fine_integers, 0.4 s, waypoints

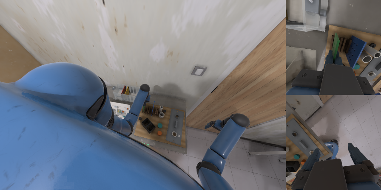R 547 -251 216, 0 0 -100, 0 -100 0, 94. L 459 315 140, 0 0 -100, 42 -91 0, 9. Base. Head 38 55. Camera 87 44 936, 45 35 -82, 62 -79 0
54693,-25103,21597,31415,1,-7,9400,45897,31479,14045,30667,6802,8,876,0,0,0,6631,9601

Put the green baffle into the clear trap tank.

54705,-25107,21589,31415,0,-4,9400,53047,37258,24184,30738,6817,645,0,1,2,1,6627,9601
